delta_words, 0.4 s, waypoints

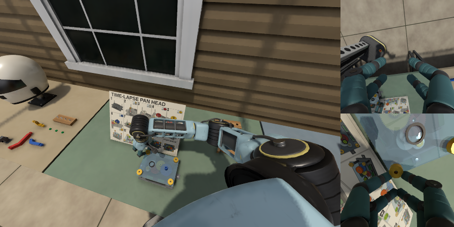R -132 590 284, -9 99 7, -64 0 -77, 14, tips 17 -17 130, 19 14 130, -19 6 128, -19 -6 128. L -498 306 -156, 0 100 0, -91 0 42, 40, tips 19 28 131, 19 -28 131, -19 -28 131, -19 27 131. Base. Head -30 48. Camera 676, 0 74 67, 100 0 0

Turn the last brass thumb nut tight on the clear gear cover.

R right 13 down 1 away 2 cw 32 close 13t502513495i501485494m500487493r500513493 L right 3 up 2 near 2 tipaway 0 open 1t500500500i500500500m500500500r500501500 B500500500
